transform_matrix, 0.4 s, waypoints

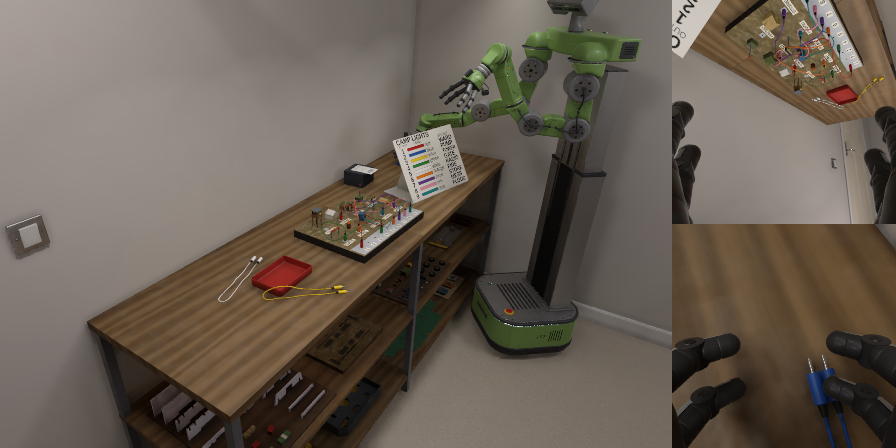R 630 -413 35, 59 32 -74, 47 -88 0, 58, tips 18 -37 138, 18 37 137, -18 37 137, -18 -37 137. L 562 120 472, 69 13 -71, -18 98 0, 126, tips 18 74 147, 18 -74 147, -18 -74 146, -18 74 147. Base. Camera 1211 1965 921, -8 -88 -47, -100 9 0
right matrix: 0.657 0.474 0.586 0.630 0.350 -0.881 0.319 -0.413 0.667 -0.005 -0.745 0.035; gripper: 0.058; thumb: 0.018 -0.037 0.138; index: 0.018 0.037 0.137; middle: -0.018 0.037 0.137; ring: -0.018 -0.037 0.137
left matrix: -0.698 -0.176 0.694 0.562 -0.123 0.984 0.126 0.120 -0.705 0.002 -0.709 0.472; gripper: 0.126; thumb: 0.018 0.074 0.147; index: 0.018 -0.074 0.147; middle: -0.018 -0.074 0.146; ring: -0.018 0.074 0.147
base: 0.000 0.000 0.000

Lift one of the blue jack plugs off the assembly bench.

right matrix: 0.651 0.476 0.591 0.645 0.356 -0.879 0.316 -0.430 0.670 0.004 -0.742 0.026; index: 0.018 0.037 0.138; middle: -0.018 0.037 0.138; ring: -0.018 -0.037 0.138
left matrix: -0.696 -0.176 0.696 0.558 -0.124 0.984 0.124 0.121 -0.707 0.000 -0.707 0.473; thumb: 0.018 0.074 0.146; index: 0.018 -0.074 0.146; middle: -0.018 -0.074 0.147; ring: -0.018 0.074 0.146
